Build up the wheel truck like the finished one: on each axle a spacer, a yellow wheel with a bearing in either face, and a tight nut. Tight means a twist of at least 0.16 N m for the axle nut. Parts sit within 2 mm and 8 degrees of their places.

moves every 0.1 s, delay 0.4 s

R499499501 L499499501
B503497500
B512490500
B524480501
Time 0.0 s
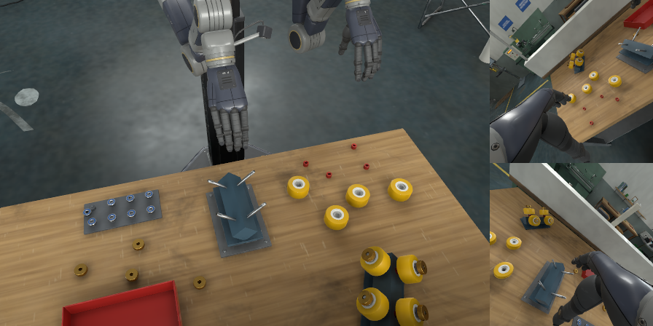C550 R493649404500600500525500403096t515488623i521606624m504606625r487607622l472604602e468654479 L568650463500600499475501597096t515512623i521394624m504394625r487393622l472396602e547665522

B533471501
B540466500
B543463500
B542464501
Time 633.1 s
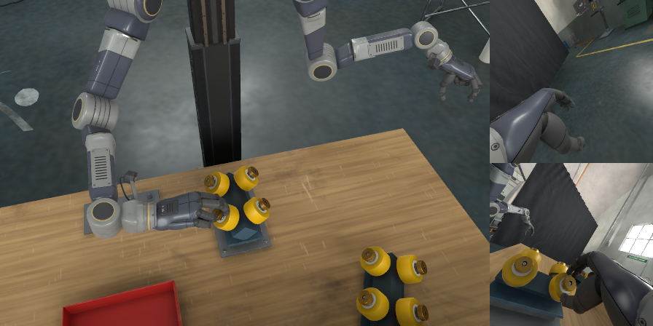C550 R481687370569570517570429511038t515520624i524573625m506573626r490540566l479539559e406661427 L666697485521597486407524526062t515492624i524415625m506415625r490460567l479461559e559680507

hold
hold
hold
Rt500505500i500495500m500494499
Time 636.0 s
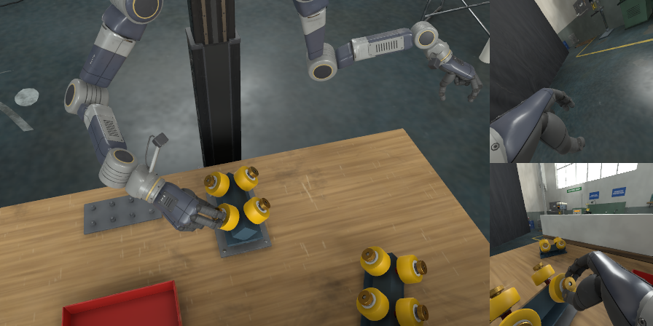C550 R482686370568571517543480412021t515528624i524564625m506565626r490542557l478541552e391665448 L666697485521597486407524526062t515492624i524415625m506415625r490460567l479461559e559680507

R499500501525526506500
R499499501526526506500
R499499500526526507500e513487467
R499499501525526507500
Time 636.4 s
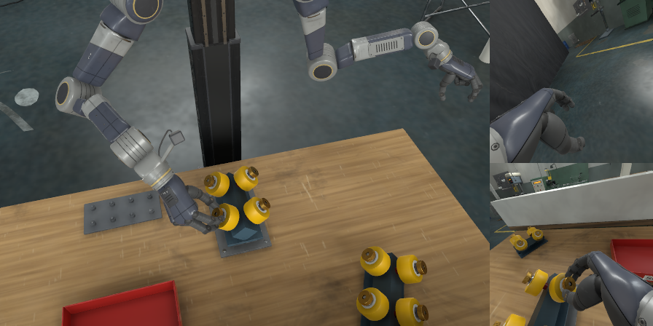C550 R482686370568571517509515402021t515528624i524564625m506565626r490542556l478542551e392663443 L666697485521597486407524526062t515492624i524415625m506415625r490460567l479461559e559680507

R499499501525526506500
R499499501523524505500e517485472
R499499501520520505500
R499499501515515504500
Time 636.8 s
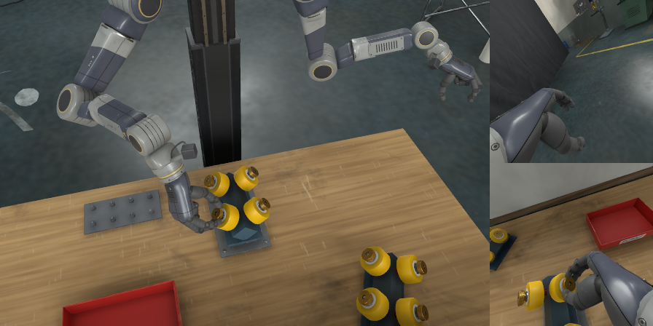C550 R482686370568571518473547416021t515528624i524564625m506565626r490542556l478542551e396660433 L666697485521597486407524526062t515492624i524415625m506415625r490460567l479461559e559680507

R499499501509509502500
R499499501504504501500
hold
hold
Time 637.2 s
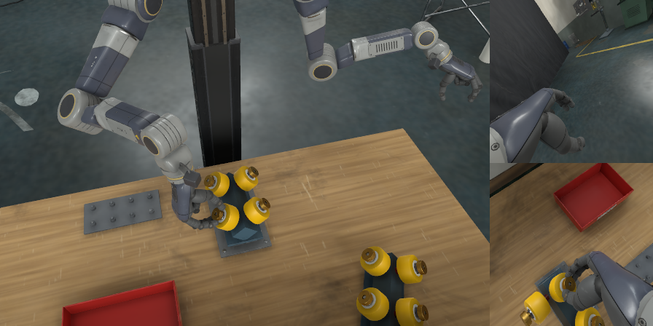C550 R482686370568571518443566451021t515528624i524564625m506565626r490542556l478542551e403654422 L666697485521597486407524526062t515492624i524415625m506415625r490460567l479461559e559680507

hold
hold
Rt501509498i499495499m500495498
Rt500501500i500499500m500499500
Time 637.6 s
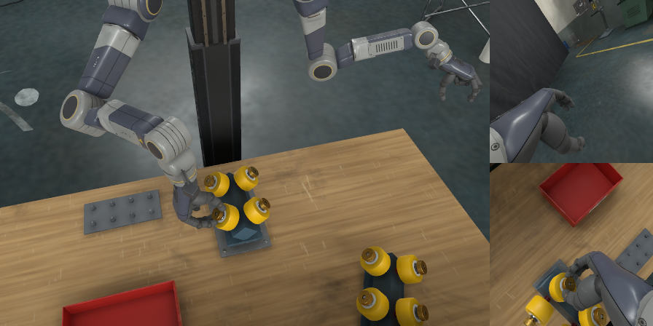C550 R482686370568571518438569462021t515528624i524564625m506565626r490542556l478542551e406653419 L666697485521597486407524526062t515492624i524415625m506415625r490460567l479461559e559680507

Rt500499500i500501500m500501500
Rt500497500i500502500m500503500
Rt500497500i500504500m500504500
Rt500494500i500508500m500507500r500499502l500499501
R499499501r500499504l500498504
Rl501497504
Rm500501499r500499506l501499505
hold
R499500501499499499500r500499505l500500502
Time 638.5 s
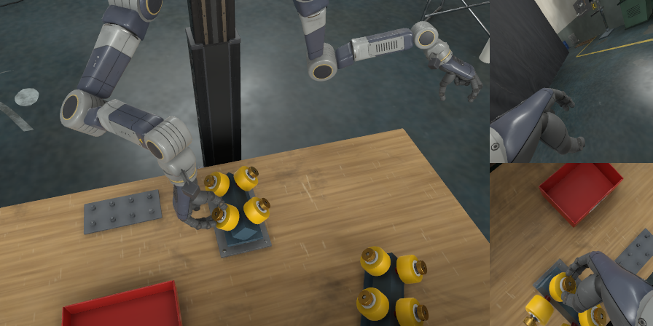C550 R482686370568571518438569462035t515522624i524572626m506572626r490542558l478541552e405653419 L666697485521597486407524526062t515492624i524415625m506415625r490460567l479461559e559680508

R499500501495495499500i500499500r500500502l500500502
R499500501489488497500r500500502
R500499502482481495500l500500502
R499500502475475493500e479513527
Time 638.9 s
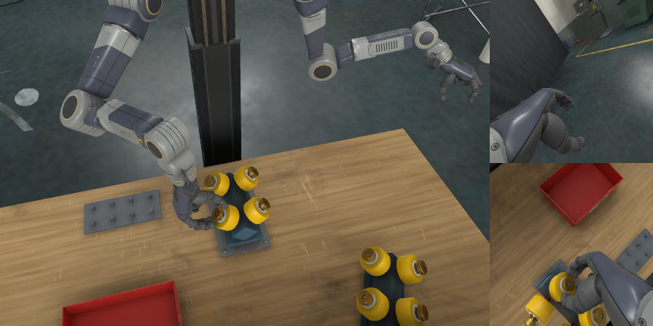C550 R482686370568571518439569461038t514520624i524574626m506573625r490540564l479540557e405653419 L666697485521597486407524526062t515492624i524415625m506415625r490460567l479461559e559680508

R499500502470469492500
R499499501467466492500
R499499501467466491500e483513538
R500500501469469491500e481502528
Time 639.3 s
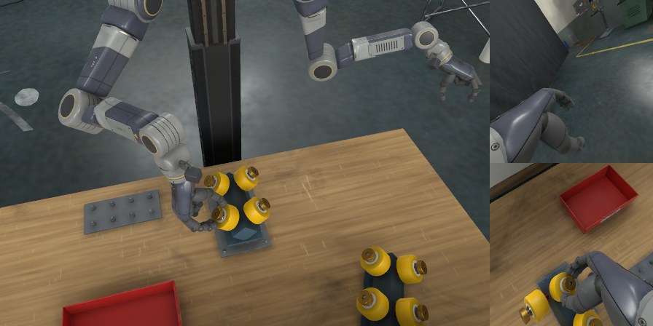C550 R482686370568571518458558430037t515520624i524573626m506573625r490540566l478539559e399658427 L666697485521597486407524526062t515492624i524415625m506415625r490460567l479461559e559680508

R499500501474473492500
R498500501477476494500
R498500500478478494500
R498500500478478494500
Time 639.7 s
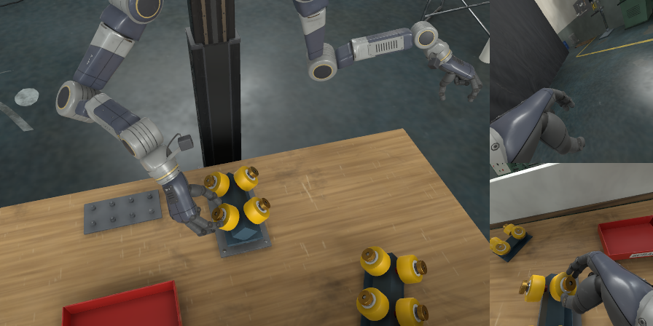C550 R482686371568571518508517402037t515520624i524573626m506573625r490540566l478539559e391662442 L666697485521597486407524526062t515492624i524415625m506415625r490460567l479461559e559680508

R499500500478478494500
R500500500477477494500e523517501
R500500501473473493500e529516494
R499501502470469492500
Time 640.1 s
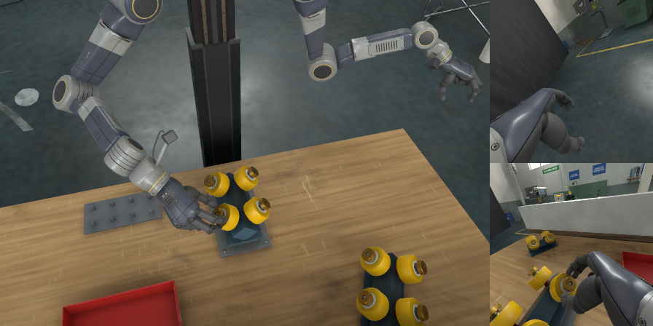C550 R482686371568571518542482411037t515520624i524573626m506573625r490540566l478539559e390664447 L666697485521597486407524526062t515492624i524415625m506415625r490460567l479461559e559680508

R499501502468467492500
R499499500466466492500
R499499500466465491500
R499500501466465491500
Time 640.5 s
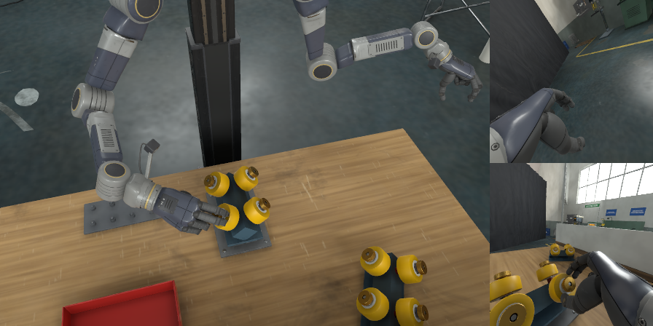C550 R482686370568571517565452441037t515520624i524573626m506573625r490540566l478539559e398669446 L666697485521597486407524526062t515492624i524415625m506415625r490460567l479461559e559680507

R499500501469469492500e520468456
R499500501474473494500
R498500500481480496500
R499500501488487497500
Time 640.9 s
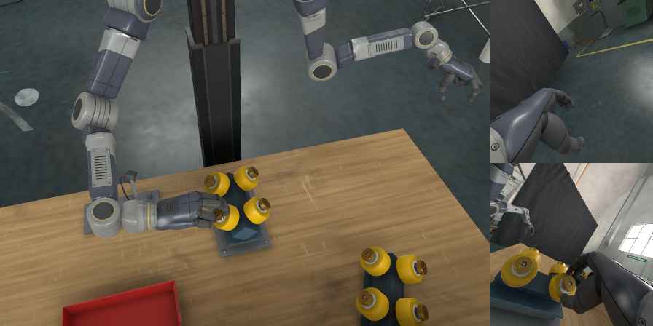C550 R481687370569570517568429520037t515520624i524573626m506573625r490540566l478539559e408660424 L666697485521597486407524526062t515492624i524415625m506415625r490460567l479461559e559680507

R499500501494494499500
R499500501498498500500
hold
Rt500503500i500495499m500497500
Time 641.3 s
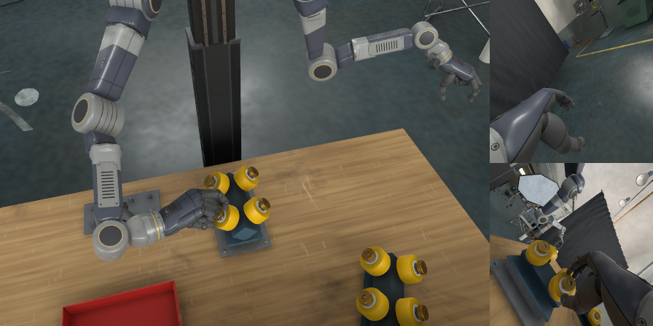C550 R482686370569570518550436559037t515520624i524573626m506573625r490540566l478539559e415650413 L666697485521597486407524526062t515492624i524415625m506415625r490460567l479461559e559679507

Rt500505500i500494499m500496500
Ri500494500m500496500
Rt500504500i500496500m500496500
Rt500504500i500496500m500496500
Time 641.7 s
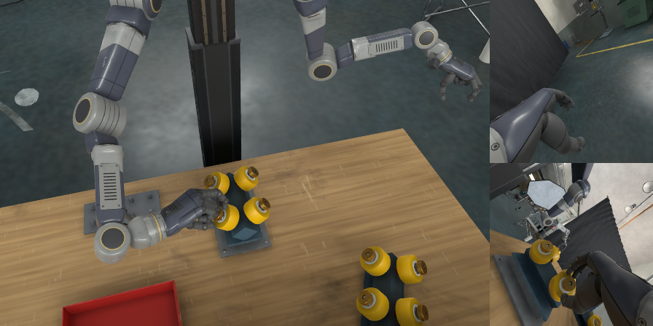C550 R481687370569570518548437561037t515520624i524573626m506573625r490540566l478539559e416649412 L666697485521597486407524526062t515492624i524415625m506415625r490460567l479461559e559679507

Rt500504500i499500500m500496500
Rt500504500i500501500m500495500
Rt501502500i499498500m500499500
Rt501508498i499494499m500497499r500500498l501500499
Rt501511497i499492498m500495498r500500497l501500497
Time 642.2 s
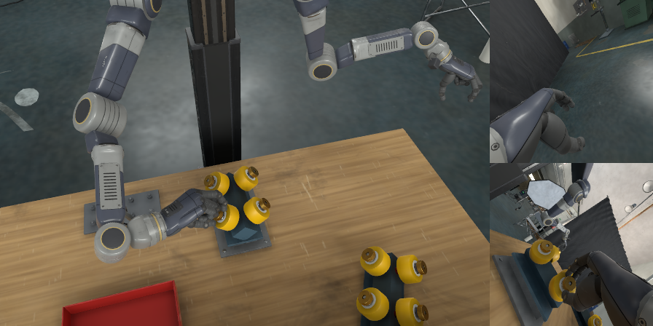C550 R481687370569570518548437561024t515527625i524567625m506567626r490540566l478539559e416649412 L666697485521597486407524526062t515492624i524415625m506415625r490460567l479461559e559679507

hold
R499499501503503501500t501511497i499492498m500493498r500500497
R499499501506507502500t501512497r500500497l500500498
R499499501511512503500i499492498l500500498
R499499502516517504500t501513496m500493497r500500497l500501498
R499499502521522505500t502514496i499492498l500501498e478520526
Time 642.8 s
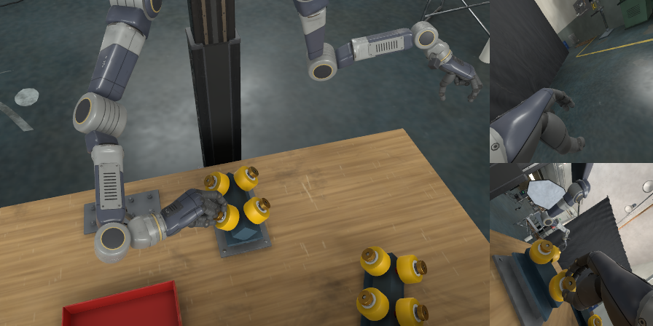C550 R482687370569570518549437560022t515529624i524565625m506566625r491540563l479539556e416649412 L666697485521597486407524526062t515492624i524415625m506415625r490460567l479461559e559679507

R499499502524525506500r499501497l500501498
R499499501525526506500t503516496i498492498m500492497l500501498
R499499501525526506500t503517495i498491498l500501498
R499499501525526506500r500501499
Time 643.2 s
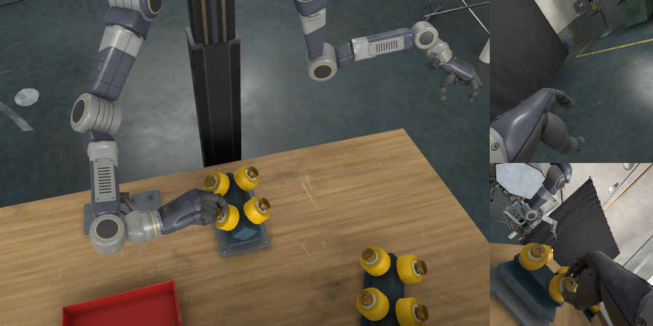C550 R481687370568571517566430528021t514528624i524564625m506566625r491540559l479540554e408657421 L666697485521597486407524526062t515492624i524415625m506415625r490460567l479461559e559680507

R499499501525526506500e486512532
R499499501525526506500r500501499
R499500501525526507500
R499500501524526507500e484498518
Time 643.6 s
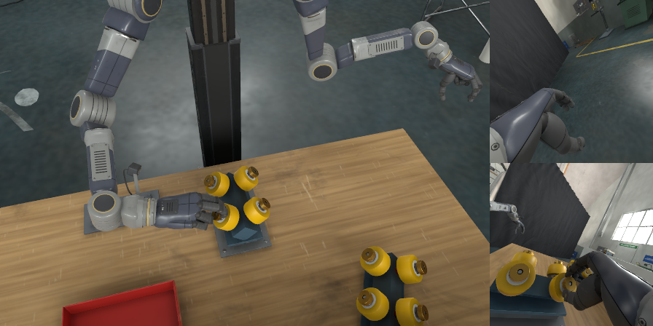C550 R481686370568571518573437473021t514529624i524564626m506566625r490541557l478541552e401666437 L666697485521597486407524526062t515492624i524415625m506415625r490460567l479461559e559680508

R498499502524525506500
R498499501524524506500
R499500501523523506500e490491498
R499500501522523506500
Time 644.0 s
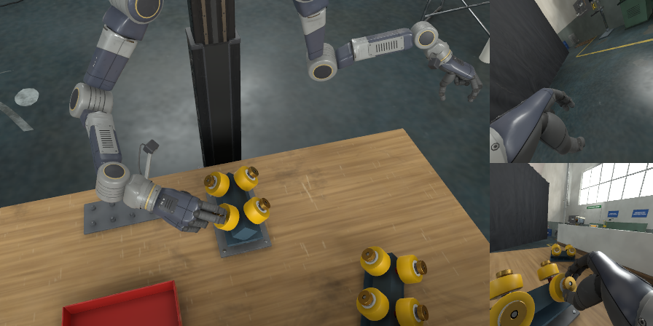C550 R482686371568571517560459432021t514529624i524564626m506566625r490542556l478542551e397668445 L666697485521597486407524526062t515492624i524415625m506415625r490460567l479461559e559680507

R499500501523524506500
R499500500524524506500t504516496m499491497r500501499
R499500500525525506500
R499500500525526507500
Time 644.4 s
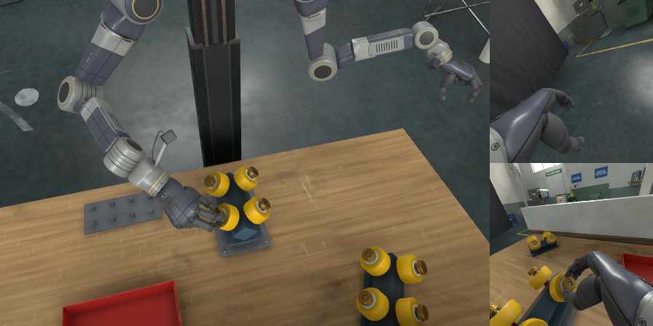C550 R482686371568571517528496404021t514529624i524564626m506566625r490542556l478542551e390664447 L666697485521597486407524526062t515492624i524415625m506415625r490460567l479461559e559680507

R499500500525526507500
R499500500526526507500e514487467
R500500500526526506500
R500500500524525506500
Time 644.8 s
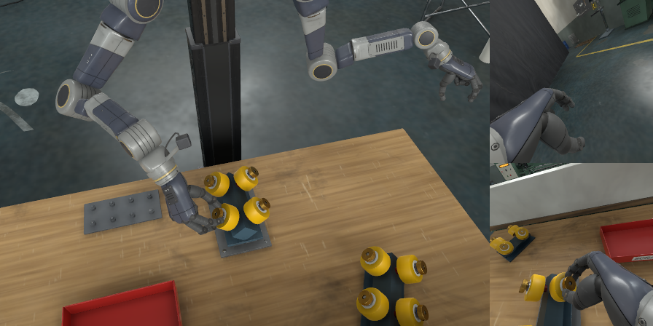C550 R482686371568571518495529404021t515529624i524565626m506566625r490543556l478542551e392663442 L666697485521597486407524526062t515492624i524415625m506415625r490460567l479461559e559680507

R499500500522523506500
R499500500518518505500e514488479
R499500501512512503500
R499500501508508502500t502517495m500493497
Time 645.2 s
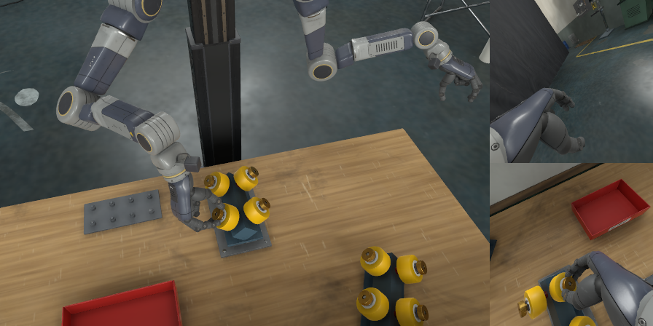C550 R482686370568571518456559432021t515529624i524564626m505565625r490543556l478542551e398658428 L666697485521597486407524526062t515492624i524415625m506415625r490460567l479461559e559680507

hold
hold
hold
hold
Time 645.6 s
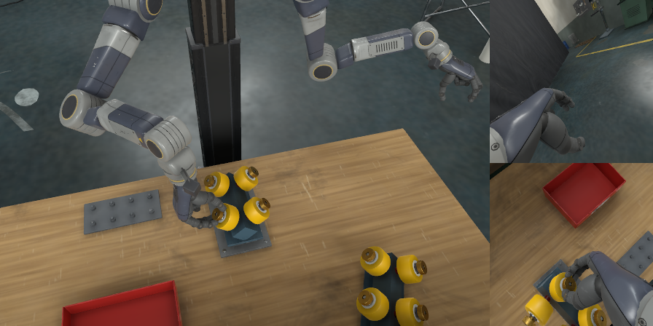C550 R482686370568571518439568460021t515528625i524564626m505565625r490543556l478542551e405654420 L666697485521597486407524526062t515492624i524415625m506415625r490460567l479461559e559680507

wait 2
Rt501514496i499493498m500494498
Rt500506498i500497499m500498499
Rt500499500i500501500m500501500
Rt500498500i500502500m500502500
Rt500497500i499503500m500503500
Rt500497500i500504500m500504500
Rt500494500i500508500m500507500r500499504l500500502
Rm501504500r500499503l500499503
Rt500497500i500504500m501503500r500498507l501498506
